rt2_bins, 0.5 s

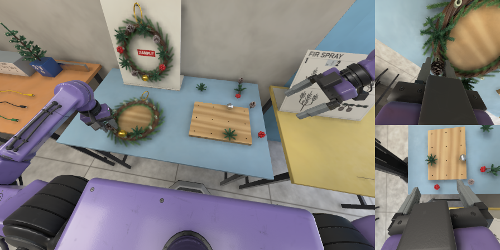R 458 -330 235, -6 57 -82, 99 11 0, 94. L 358 402 75, 0 0 -100, 50 -87 0, 33. Base. Camera 117 9 574, 51 7 -86, 13 -99 0

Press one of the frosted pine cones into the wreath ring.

0 128 128 128 128 128 128 0 129 129 128 128 128 128 187 128 128 128
